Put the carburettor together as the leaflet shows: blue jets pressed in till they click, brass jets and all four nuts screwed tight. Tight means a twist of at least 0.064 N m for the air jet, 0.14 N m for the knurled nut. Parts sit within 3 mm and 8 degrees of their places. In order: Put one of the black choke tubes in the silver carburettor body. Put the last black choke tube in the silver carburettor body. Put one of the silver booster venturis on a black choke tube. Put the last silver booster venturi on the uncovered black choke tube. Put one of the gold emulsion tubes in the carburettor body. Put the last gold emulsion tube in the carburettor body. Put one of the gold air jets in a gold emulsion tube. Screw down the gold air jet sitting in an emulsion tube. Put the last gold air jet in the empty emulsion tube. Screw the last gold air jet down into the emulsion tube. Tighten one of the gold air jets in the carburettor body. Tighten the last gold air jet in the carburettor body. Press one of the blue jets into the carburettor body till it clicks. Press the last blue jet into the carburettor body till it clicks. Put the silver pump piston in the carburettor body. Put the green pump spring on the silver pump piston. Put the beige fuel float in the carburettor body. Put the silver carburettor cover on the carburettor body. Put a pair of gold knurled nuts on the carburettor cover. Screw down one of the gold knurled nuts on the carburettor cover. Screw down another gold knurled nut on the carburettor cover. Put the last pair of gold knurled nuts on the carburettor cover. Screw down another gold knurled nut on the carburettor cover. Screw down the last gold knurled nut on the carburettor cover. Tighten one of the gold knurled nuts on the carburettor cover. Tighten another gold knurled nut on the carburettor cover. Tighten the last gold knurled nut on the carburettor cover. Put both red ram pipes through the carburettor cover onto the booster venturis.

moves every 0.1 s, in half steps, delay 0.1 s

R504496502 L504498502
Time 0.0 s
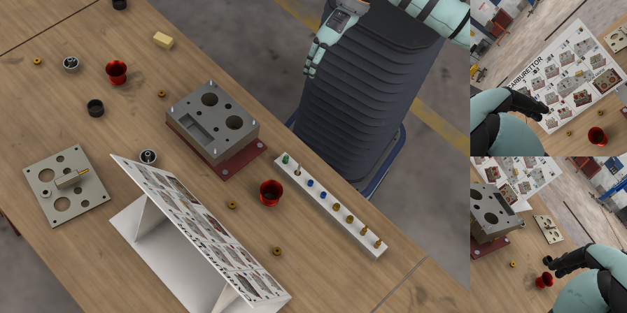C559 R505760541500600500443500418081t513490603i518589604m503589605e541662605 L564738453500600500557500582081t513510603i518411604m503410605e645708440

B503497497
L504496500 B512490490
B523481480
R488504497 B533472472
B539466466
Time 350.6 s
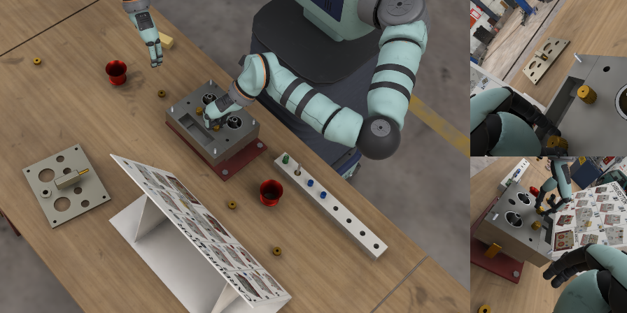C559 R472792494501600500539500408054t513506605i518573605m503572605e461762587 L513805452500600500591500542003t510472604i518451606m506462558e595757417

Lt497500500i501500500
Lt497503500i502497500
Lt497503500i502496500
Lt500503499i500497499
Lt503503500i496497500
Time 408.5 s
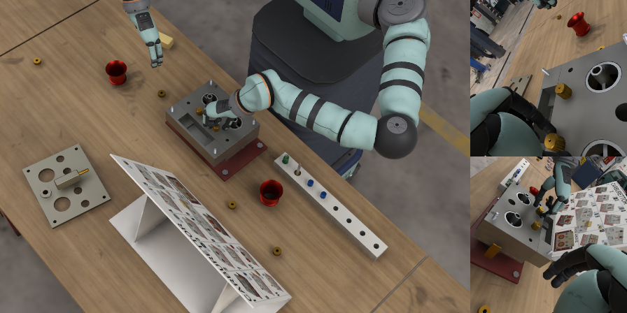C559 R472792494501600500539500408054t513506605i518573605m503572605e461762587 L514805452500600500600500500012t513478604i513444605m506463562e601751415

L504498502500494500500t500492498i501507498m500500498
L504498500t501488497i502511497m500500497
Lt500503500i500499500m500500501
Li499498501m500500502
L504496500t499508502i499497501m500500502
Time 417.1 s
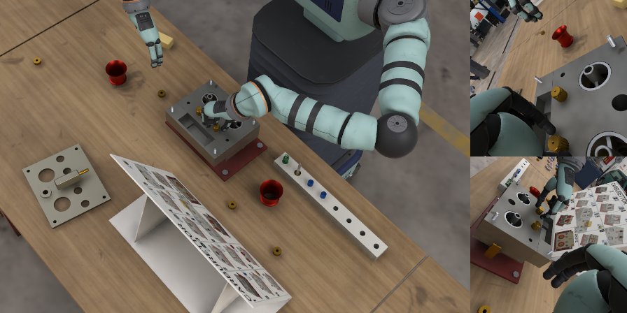C559 R472792494501600500539500408054t513506605i518573605m503572605e461762587 L513805451500600500598500480014t513479604i513442605m506463558e601750415

L500496502500464502500t499501500m500500502
L500496502500462500500m500500502
L500496502500462500500
L502496502498462500500
L502496502498464500500
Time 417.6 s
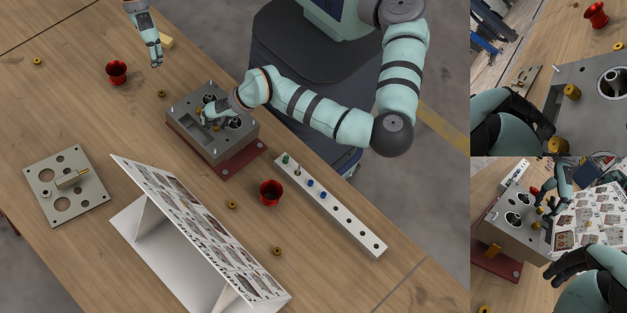C559 R472792494501600500539500408054t513506605i518573605m503572605e461762587 L513805451500600500599500515014t513479604i513442605m505463562e598750416

L502498502500466500500
L502498500500470500500
L502496502500476500500
L504496502500480500500
L504496500500484500500
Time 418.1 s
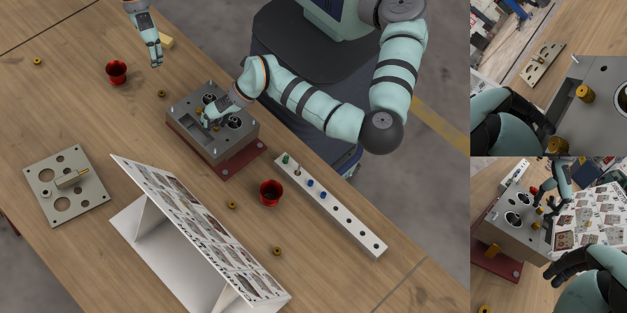C559 R472792494501600500539500408054t513506605i518573605m503572605e461762587 L513805452500600500591500542014t512479604i513442605m505463562e594750417

L502496500500490500500
L502498500500492500500
L502498500500494500500
hold
hold
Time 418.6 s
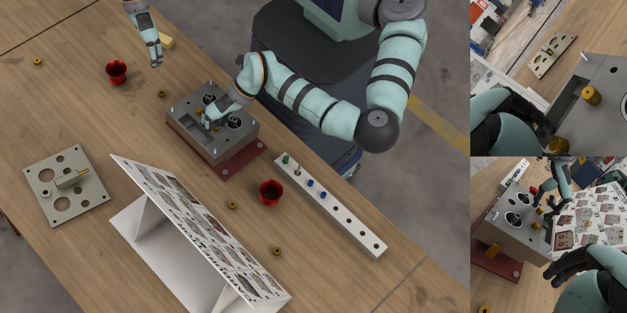C559 R472792494501600500539500408054t513506605i518573605m503572605e461762587 L513805451500600500587500549014t512479604i513442605m505463562e592750417

Lt500498500i500501500
Lt500495500i500504500
hold
Lt500496500i500504500
Lt500496500i500504500
Lt500501500i500504500
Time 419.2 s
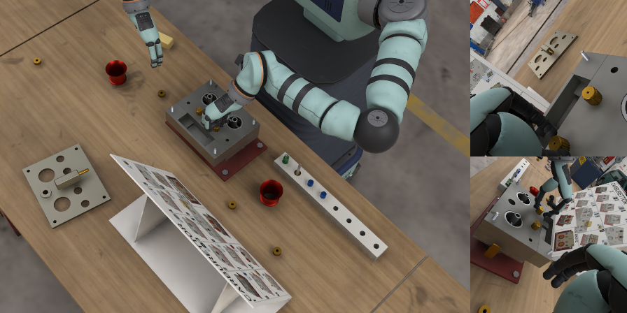C559 R472792494501600500539500408054t513506605i518573605m503572605e461762587 L513805451500600500587500549008t513475604i513446605m505463562e592750417

Li500504500
Li500504500
Li500504500
L504498502t500498500i500501500
Lt501494499i501504498m500500499
Lt501490498i502508497m500500497
Lt501490497i502510496
L502496502t501490497i502511496m500500497
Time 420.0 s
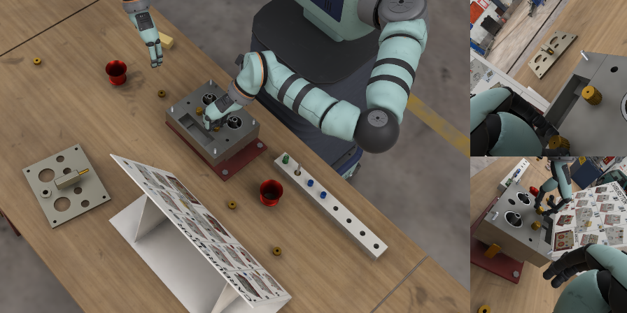C559 R472792494501600500539500408054t513506605i518573605m503572605e461762587 L513805451500600500587500549004t513473604i514450605m505463560e592750417

Lm500500497
hold
Li501510497m500500497
hold
hold
Lm500500498
hold
hold
Lm500499498
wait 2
Lt501495498i501505498m500501502
